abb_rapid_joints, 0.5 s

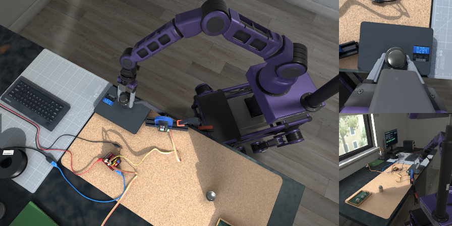R joints 28 59 19 70 10 42 -71, 686 -116 45, 30 30 -91, 71 -71 0, 51. Torso joints 55. Camera 603 351 1020, -10 -34 -93, -96 27 0
MoveAbsJ [28.2,58.5,18.8,70.3,10.0,41.9,-71.3], vmax, fine, tool0;
g_MoveTo 51.4;
Set_torso [54.9];

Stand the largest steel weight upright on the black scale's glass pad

MoveAbsJ [28.3,58.9,18.9,69.7,9.8,42.4,-71.7], vmax, fine, tool0;
g_MoveTo 70.4;
